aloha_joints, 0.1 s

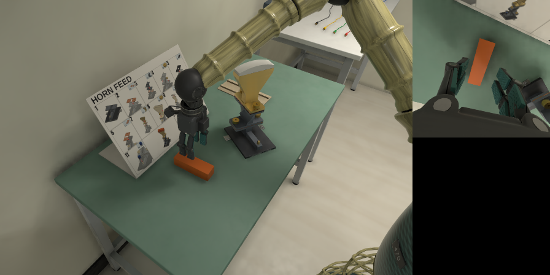R joints 138 37 32 104 -56 -63 61, 735 -270 111, -1 -1 -100, -37 -93 1, 61. Torso joints 458. Base. Camera 597 354 781, 11 -70 -70, -99 -17 1
[2.413, 0.645, 0.562, 1.813, -0.973, -1.104, 1.059, 0.54, 0.458, 0.000, 0.000, 0.000]

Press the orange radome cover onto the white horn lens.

[2.382, 0.640, 0.546, 1.826, -0.994, -1.044, 1.081, 0.56, 0.458, 0.000, 0.000, 0.000]
